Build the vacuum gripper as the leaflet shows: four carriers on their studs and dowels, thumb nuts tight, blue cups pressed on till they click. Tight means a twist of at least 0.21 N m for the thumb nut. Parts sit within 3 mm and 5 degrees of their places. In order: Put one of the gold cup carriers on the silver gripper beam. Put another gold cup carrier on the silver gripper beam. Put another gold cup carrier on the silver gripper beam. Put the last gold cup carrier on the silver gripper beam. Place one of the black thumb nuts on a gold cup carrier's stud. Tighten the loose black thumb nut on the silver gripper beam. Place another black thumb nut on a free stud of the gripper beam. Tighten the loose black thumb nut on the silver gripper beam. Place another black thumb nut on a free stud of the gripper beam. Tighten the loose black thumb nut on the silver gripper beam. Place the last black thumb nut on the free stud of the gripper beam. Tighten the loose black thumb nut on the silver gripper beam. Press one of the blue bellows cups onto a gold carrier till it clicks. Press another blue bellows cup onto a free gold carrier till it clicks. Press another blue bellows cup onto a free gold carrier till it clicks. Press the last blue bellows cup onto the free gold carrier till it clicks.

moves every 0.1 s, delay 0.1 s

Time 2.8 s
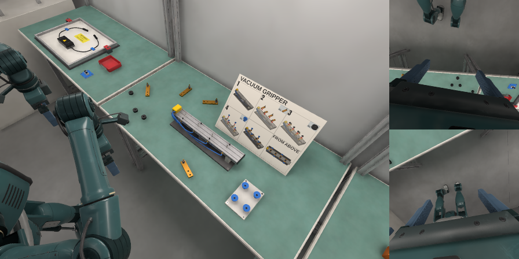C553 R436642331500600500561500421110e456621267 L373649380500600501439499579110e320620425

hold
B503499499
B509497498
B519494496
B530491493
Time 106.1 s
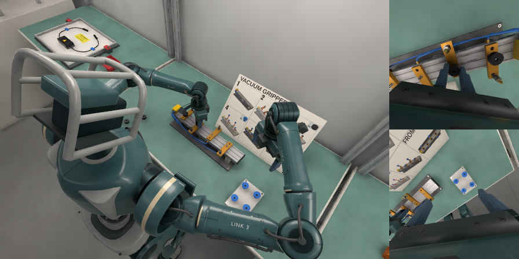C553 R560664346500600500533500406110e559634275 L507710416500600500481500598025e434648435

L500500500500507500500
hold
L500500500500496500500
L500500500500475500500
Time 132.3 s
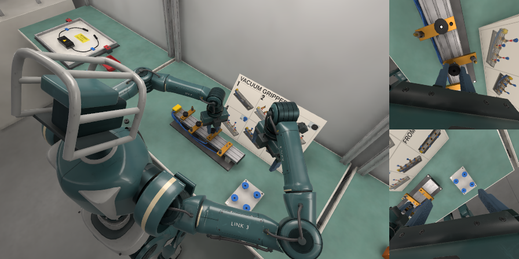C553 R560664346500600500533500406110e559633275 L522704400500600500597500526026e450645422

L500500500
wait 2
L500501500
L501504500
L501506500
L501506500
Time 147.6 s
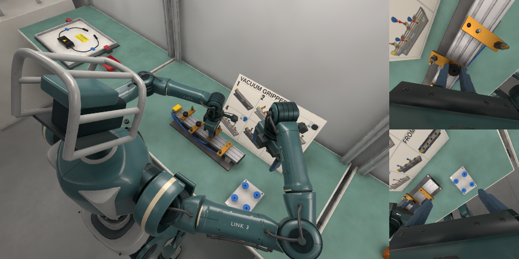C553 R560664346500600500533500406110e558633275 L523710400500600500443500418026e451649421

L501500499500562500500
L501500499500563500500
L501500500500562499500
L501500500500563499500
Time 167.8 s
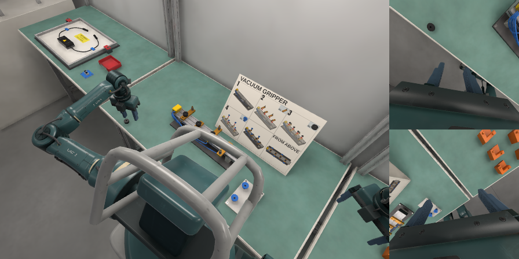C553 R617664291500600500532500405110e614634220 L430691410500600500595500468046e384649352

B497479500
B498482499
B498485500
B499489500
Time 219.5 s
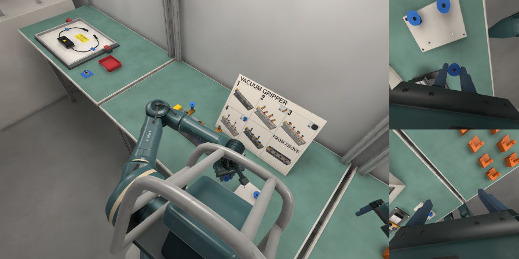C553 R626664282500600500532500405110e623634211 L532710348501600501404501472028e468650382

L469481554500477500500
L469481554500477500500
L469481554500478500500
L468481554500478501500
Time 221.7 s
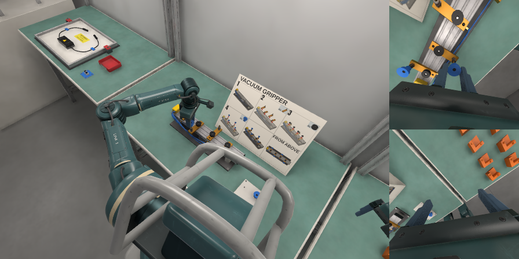C553 R626664282500600500532500405110e623634211 L497698407500600501459501409028e429645376

L501506501
L501506501
L500505500
L500505500
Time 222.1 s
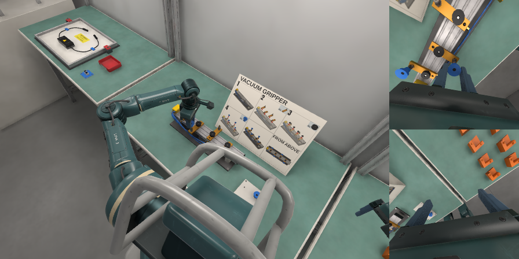C553 R626664282500600500532500405110e623634211 L497699407499600501459500409028e429645376

L500506500
L500506500
L500506500
L500505500
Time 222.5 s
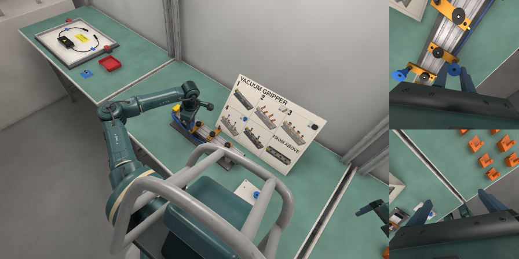C553 R626664282500600500532500405110e623634211 L497702407499600501459500409028e429646376

L500505500
L500506500
L500507500
hold
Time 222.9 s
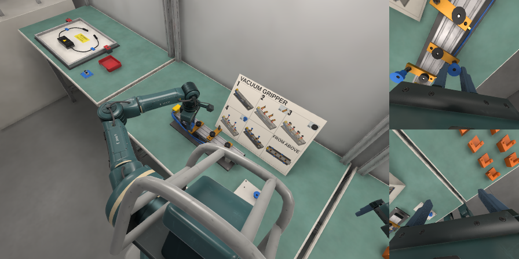C553 R626664282500600501532500405110e623634211 L498703407500600501459500409028e429646376

L500501500
hold
hold
hold
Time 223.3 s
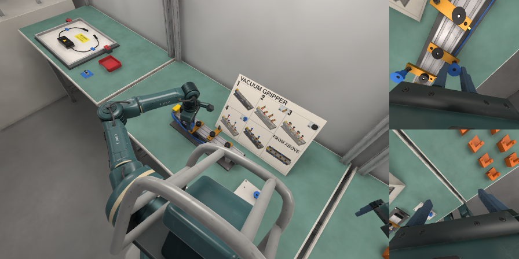C553 R626664282500600500532500405110e623634211 L498703407500600501459500409028e429646376

hold
hold
L500500500
L500499500
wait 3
L500499500500500500514
L500499500500500500512
hold
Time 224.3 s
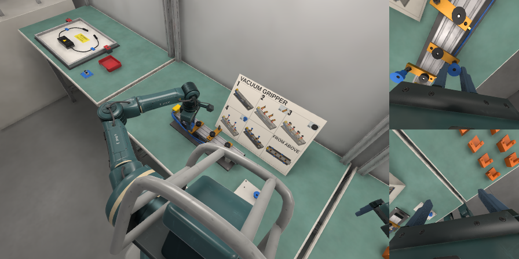C553 R626664282500600500532500405110e623634211 L498703407500600501459501409033e429646376

hold
L501493499499501500500
L503481496499502499500
L513477486500505499500
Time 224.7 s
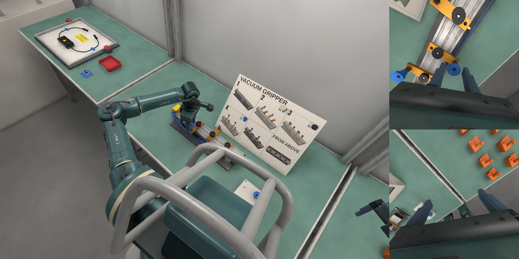C553 R626664282500600500532500405110e623634211 L498702407500600500458500409040e429646376

L526484471500511500500
L537495460500516501506
L541503455500518500500
L543507453500519500500e532497509
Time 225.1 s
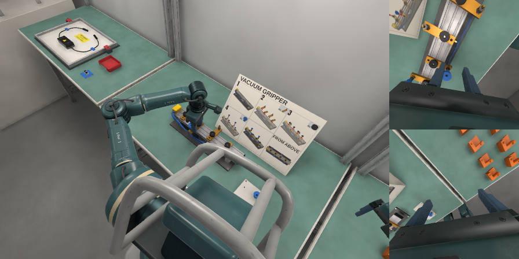C553 R626664282500600500532500405110e623634211 L507695397500600500446500416045e434644378

L543509453499519500500
L543509453499519500500
L543509453500518500500
L543508453500518500500
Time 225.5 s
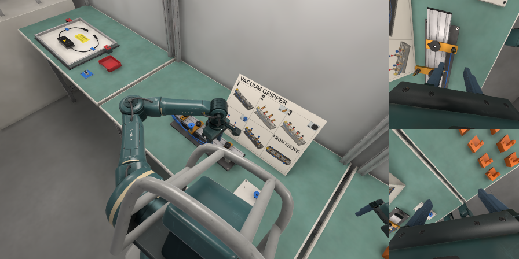C553 R626664282500600500532500405110e623635211 L525699377500600500425500434046e450644382

L543509453500519500500
L543509453500519499500
L543509453500518499500
L543509453500519500500
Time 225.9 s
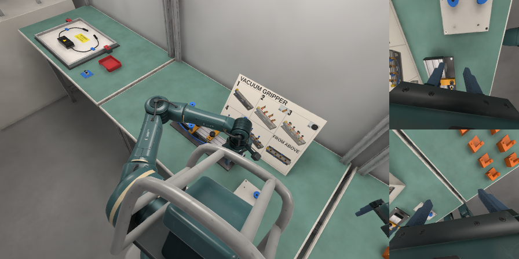C553 R626664282500600500532500405110e623634211 L543702358500600500410500456046e472646382

L543509454500519500500
L539512457500517499500e549503480
L534516463500514499500
L523521475500510500500
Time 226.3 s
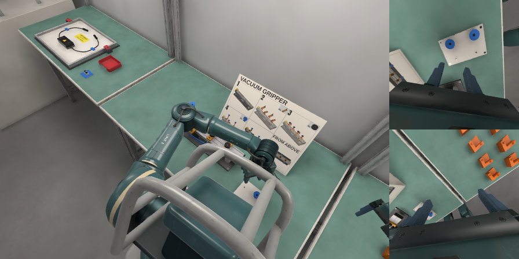C553 R626664282500600500532500405110e623634211 L561706339500600500402500481046e494648374

L511524488
L502520498
hold
L500502501500500499500
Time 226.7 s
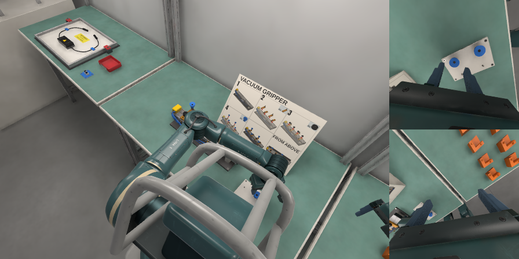C553 R626664282500600500532500405110e623634211 L567715332500600500400500490046e502652370

hold
hold
hold
L499513501
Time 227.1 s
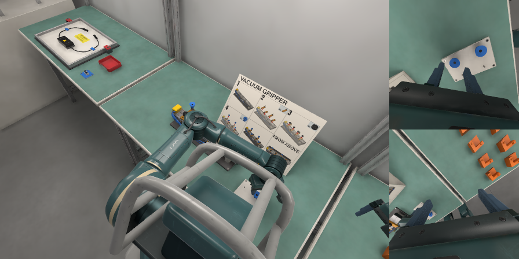C553 R626664282500600500532500405110e623634211 L567715332500600500400500490046e502652370

L499525502
L499528502
L500522500
L500513500500500500500
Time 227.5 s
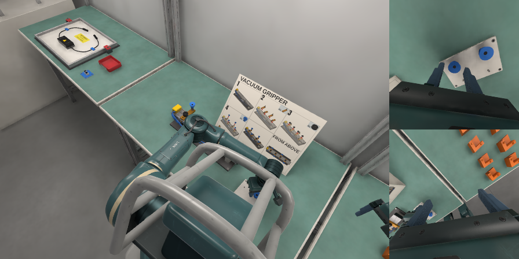C553 R626664282500600500532500405110e623634211 L566724333500600500400500490046e502656370

hold
hold
L500500500500500500460
L500500500500500500460
L500500500500500500460
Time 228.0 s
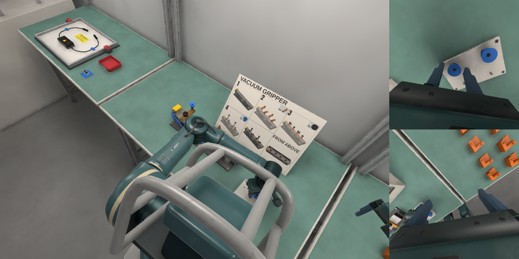C553 R626664282500600500532500405110e623634211 L567727333500600500400500490046e502658369

L500500500500500500463
hold
hold
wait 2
L500494500
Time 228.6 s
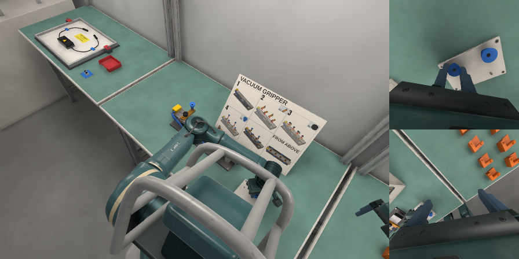C553 R626664282500600500532500405110e623634211 L567727333500600500400500490028e502658369

L500487500
L499479504500499500500
L495474510500498501500
L489473525500494501500
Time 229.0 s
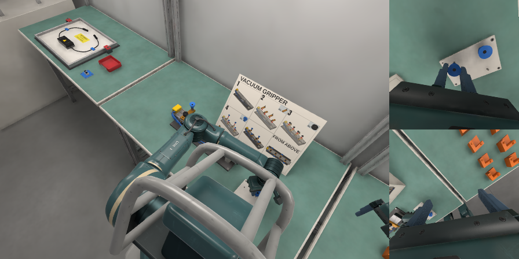C553 R626664282500600500532500405110e623634211 L566720334500600500401500489028e501656370

L482475539500490500500
L477478549500487500500
L476479553500486500500
L476480554500486500500
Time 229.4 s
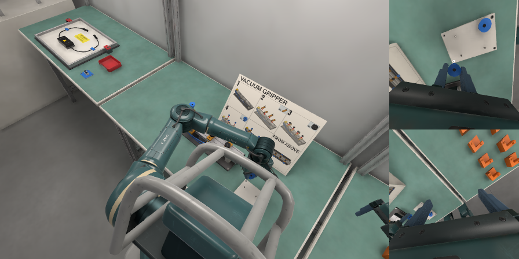C553 R625664282500600500532500405110e623634211 L557709353500600500404500472028e486649378

L475480555500486500500
L475480555500486501500
L476481554500487501500
L475480555500486500500
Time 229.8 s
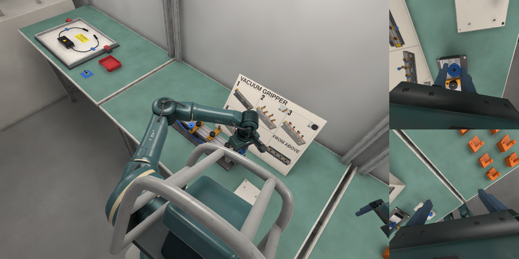C553 R625664282500600500532500405110e623634211 L548702373499600500410499456028e475646381

L475481554500486500500
L475481554501486500500
L476482553501487500500
L479489548501488500500
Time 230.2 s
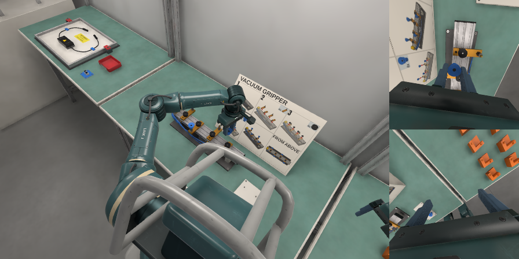C553 R626664282500600500532500405110e623634211 L538694396500600500421500439028e465643382

L482498541500490500500
L490511523500494500500
L496519508e497503500
L499515501e498502500
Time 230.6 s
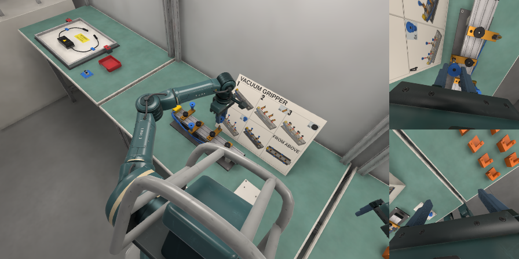C553 R625664282500600500532500405110e623634211 L532695409500600499429499430028e462643382

L500505500
hold
hold
hold
hold
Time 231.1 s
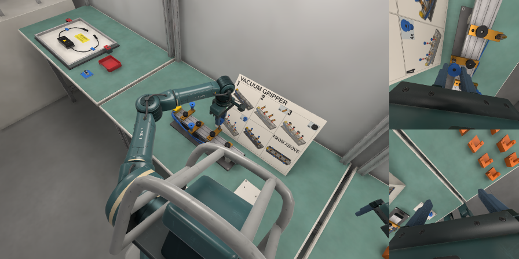C553 R626664282500600500532500405110e623634211 L531698409500600500429500430028e461644382

hold
L500502500
L500504500
L500506501
L500506501
L500506501
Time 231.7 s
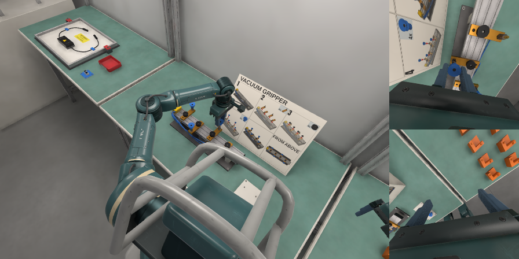C553 R626664282500600500532500405110e623634211 L531700410500600500429500430028e461644382

L499506500
L499506500
L500506500
L501506500
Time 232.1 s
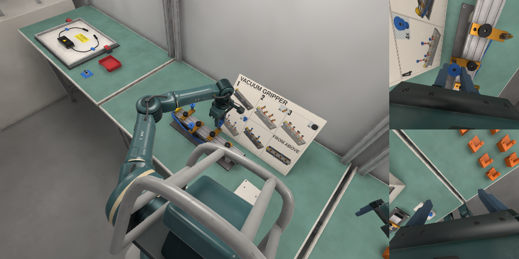C553 R626664282500600500532500405110e623634211 L531702410500600500429500430028e461646382

L501506500
L500506500
L500506500
L500507500
hold
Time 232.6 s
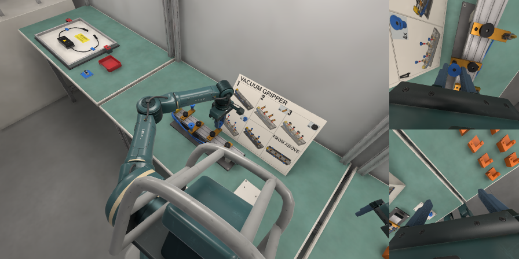C553 R625664282500600501532500405110e623634211 L531704410500600500429500430028e461646382

L500501500
hold
hold
hold
hold
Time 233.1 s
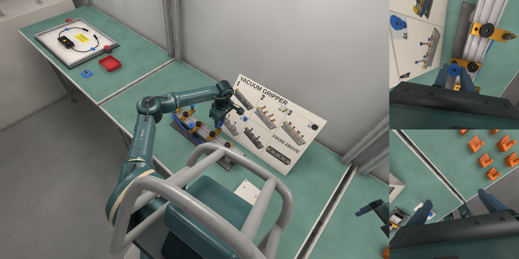C553 R626664282500600500532500405110e623634211 L531704410500600500429500430028e461646382

hold
L500500500
L500499500
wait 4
L500498500500500500515
L500498500500500500512
hold
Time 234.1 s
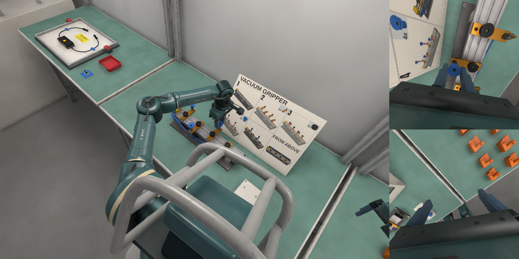C553 R626664282500600500532500405110e623634211 L531703410500600500429500430033e461646382

hold
L501499499
L501487497500501500500
L502475490501503500500
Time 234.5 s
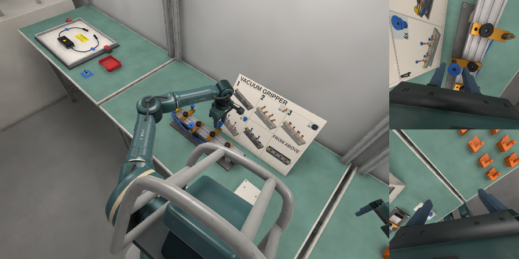C553 R626664282500600500532500405110e623634211 L531703410500600500429500430040e461646382

L507477472501509500500
L512487452500516500506
L515499440500520501500
L516505435500521500500
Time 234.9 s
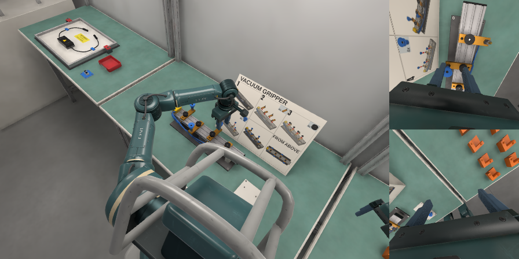C553 R625664282500600500532500405110e623634211 L534695399500600501421500439042e461643382

L516510434499522500500
L515511435499522500500
L516512435499522501500
L516512435500521501500e531500496
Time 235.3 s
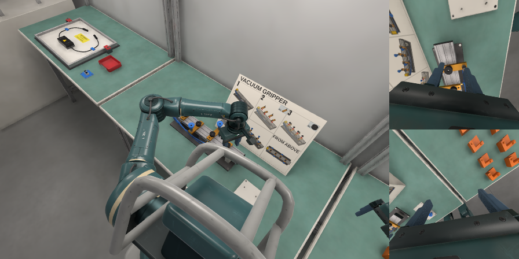C553 R626664282500600500532500405110e623634211 L541698372500600501406500466046e466644382

L516513436500521500500
L516512435500521500500
L515513436499521500500
L515514437499521500500
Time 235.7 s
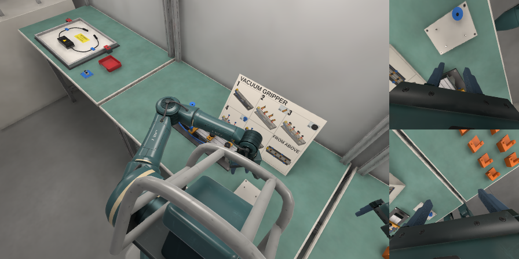C553 R626664282500600500532500405110e623634211 L547703345500600501400500497046e481645380

L513517444499519500500
L511519454500515500500
L507524473500509500500
L503525491
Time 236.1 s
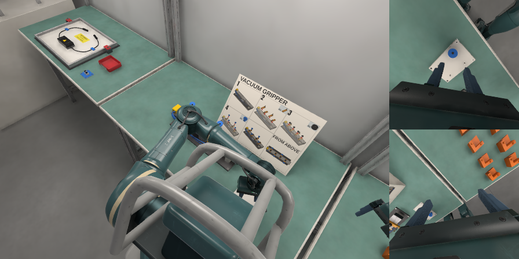C553 R626664282500600500532500405110e623634211 L553709322500600501403500523046e498649372

L500517500
L500506501
hold
hold
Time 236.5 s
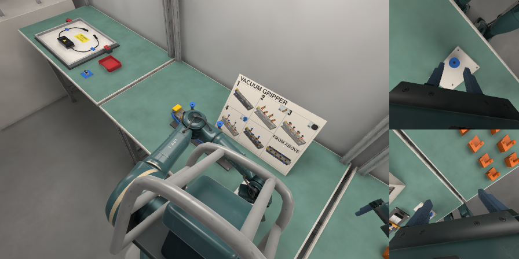C553 R625664282500600500532500405110e623634211 L554716319500600500404500526046e500653371

hold
L500511500
L500522500
L500525500
L500521500
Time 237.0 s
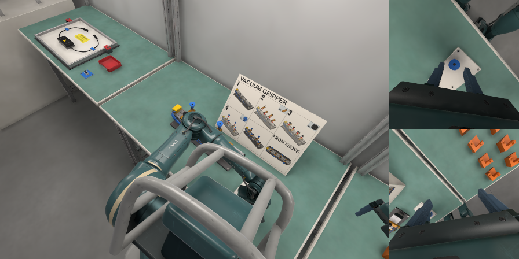C553 R626664282500600500532500405110e623634211 L554721319500600500404500526046e500655371

L500512500
L500504500
hold
L500500500500500500460
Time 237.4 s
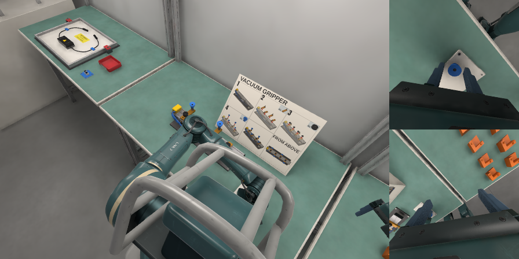C553 R626664282500600500532500405110e623634211 L554726319500600500404500526046e500658370

L500500500500500500460
L500500500500500500460
L500500500500500500467
hold
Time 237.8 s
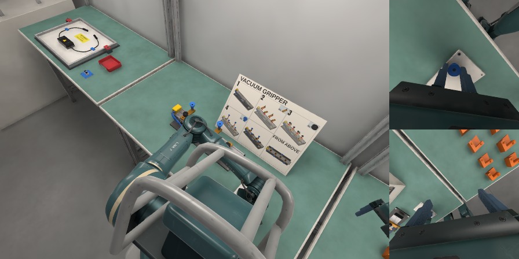C553 R626664282500600500532500405110e623634211 L554726319500600500404500526029e500658370

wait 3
L500494500
L499487501
L498477505499498500500
L495472512499494500500
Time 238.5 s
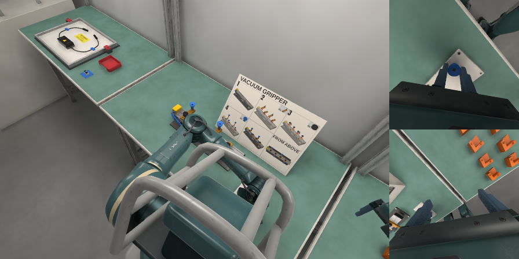C553 R626664282500600500532500405110e623634211 L553723319500600500403500526028e499655371

L489469527500485500500
L482470541500478500500
L478472551500473500500
L477473554500471500500
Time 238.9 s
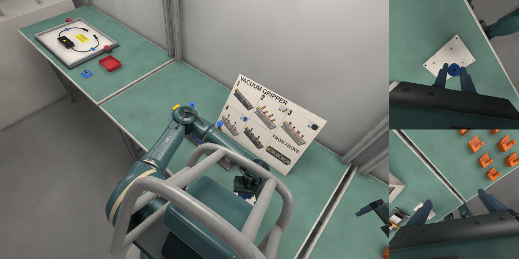C553 R626664282500600500532500405110e623634211 L549712330500600500400500507028e490650376

L477474555500470500500
L477473556500471500500
L476474556500471501500e456485505
L477475555500471501500
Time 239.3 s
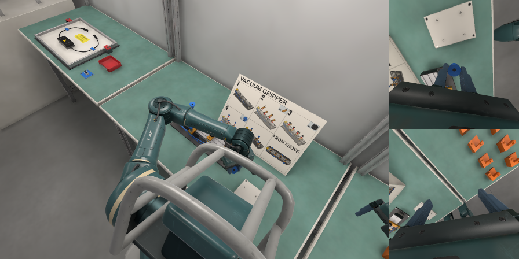C553 R626664282500600500532500405110e623634211 L539701352501600500406501466028e470645382

L479482550500473501500
L482491543500477500500
L489507527500486500500
L496518511
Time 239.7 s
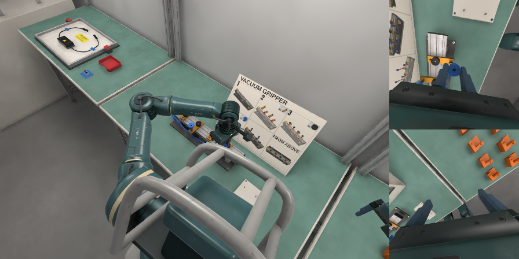C553 R626664282500600500532500405110e623634211 L531693373500600499426500433028e456641382

L500516501
L500507499501500500500
L500501499
hold
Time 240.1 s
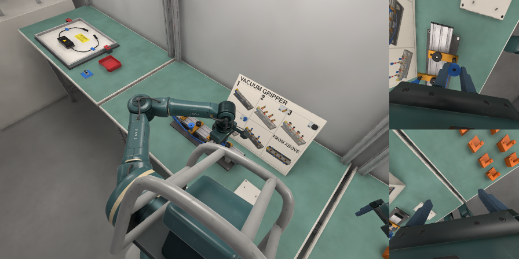C553 R626664282500600500532500405110e623634211 L529698376500600500429500429028e454644382

hold
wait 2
L500501500
L501503500
L501505500
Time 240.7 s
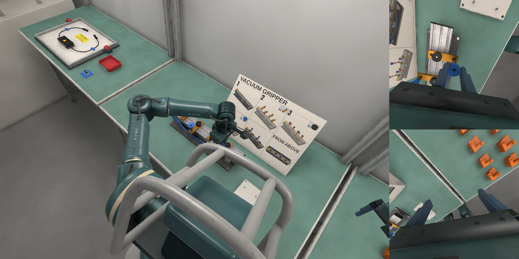C553 R626664282500600500532500405110e623634211 L529698376500600500429500429028e454644382

L501506500
L500506500
L500506500
L500505500
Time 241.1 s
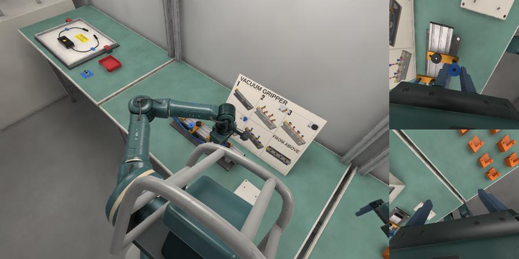C553 R626664282500600500532500405110e623634211 L530701376500600500429500429028e455645382

L500505500
L500506500
L500506500
L500506500
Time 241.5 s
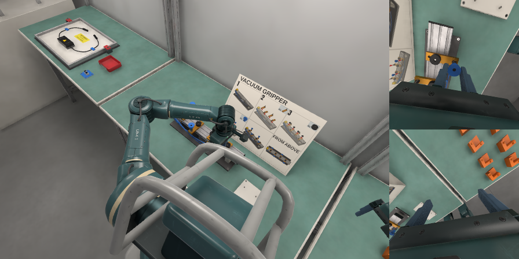C553 R626664282500600500532500405110e623634211 L530703376500600500429500429028e455646382

L501507501
L501507501
L500500501
hold
